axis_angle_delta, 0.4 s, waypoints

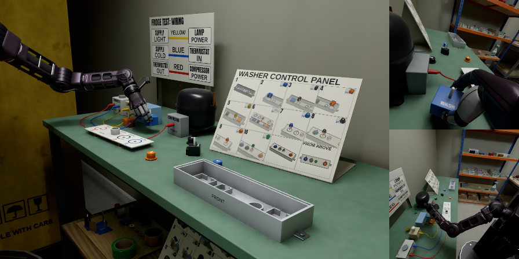R 254 -663 60, 7 -44 -90, -97 -24 4, 40, tips 12 13 104, 20 67 106, 5 65 105, -8 34 48, -18 34 44. Base. Camera -1070 -991 380, 96 10 -26, 11 -99 0

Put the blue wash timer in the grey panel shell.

position: -6.2 -3.3 4.2; rotation: -0.31 -0.05 0.95 15.5; gripper: 2.5; thumb: 0.5 3.5 -1.2; index: -0.2 -2.3 -0.6; middle: -0.1 -1.6 -0.5; ring: -0.1 0.1 -0.1; little: 0.0 0.1 -0.1
base: 0.0 0.0 0.0
